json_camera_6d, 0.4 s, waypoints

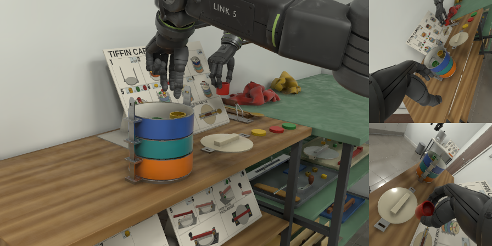R 116 -119 1240, 0 96 27, -68 20 -71, 33, tips 12 16 104, 20 61 105, 5 62 105, -8 35 47, -18 35 42. L -21 -63 743, -3 96 29, 29 29 -91, 46, tips 13 -10 105, 20 -69 105, 6 -69 105, -8 -34 56, -18 -33 50. Base. Camera 414, 3 -95 -29
{"right": {"position": [0.116, -0.119, 1.240], "rotation": [0.736, 0.187, -0.651, -0.677, 0.201, -0.708], "gripper": 0.033, "thumb": [0.012, 0.016, 0.104], "index": [0.020, 0.061, 0.105], "middle": [0.005, 0.062, 0.105], "ring": [-0.008, 0.035, 0.047], "little": [-0.018, 0.035, 0.042]}, "left": {"position": [-0.021, -0.063, 0.743], "rotation": [0.957, -0.055, 0.286, 0.289, 0.286, -0.914], "gripper": 0.046, "thumb": [0.013, -0.010, 0.105], "index": [0.020, -0.069, 0.105], "middle": [0.006, -0.069, 0.105], "ring": [-0.008, -0.034, 0.056], "little": [-0.018, -0.033, 0.050]}, "base": [0.000, 0.000, 0.000]}

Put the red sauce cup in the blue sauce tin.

{"right": {"position": [0.017, -0.125, 1.112], "rotation": [0.796, 0.171, -0.581, -0.606, 0.215, -0.766], "gripper": 0.019, "thumb": [0.013, 0.031, 0.101], "index": [0.019, 0.054, 0.104], "middle": [0.005, 0.055, 0.103], "ring": [-0.008, 0.036, 0.047], "little": [-0.018, 0.035, 0.042]}, "left": {"position": [-0.021, -0.063, 0.742], "rotation": [0.957, -0.056, 0.286, 0.289, 0.287, -0.913], "gripper": 0.046, "thumb": [0.013, -0.010, 0.105], "index": [0.020, -0.069, 0.105], "middle": [0.006, -0.069, 0.105], "ring": [-0.008, -0.034, 0.056], "little": [-0.017, -0.033, 0.050]}, "base": [0.000, 0.000, 0.000]}
